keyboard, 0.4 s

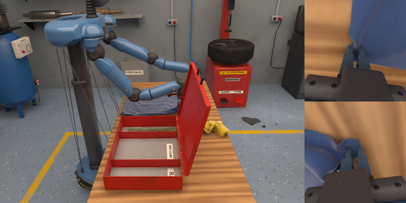R 171 820 1411, 1 100 0, -23 0 -97, 13. L 282 820 1682, 1 100 0, -99 1 11, 13. Base. Camera 834, -2 45 89, 100 4 0

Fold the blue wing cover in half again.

R> d1 x11 L> a5 r1 x8
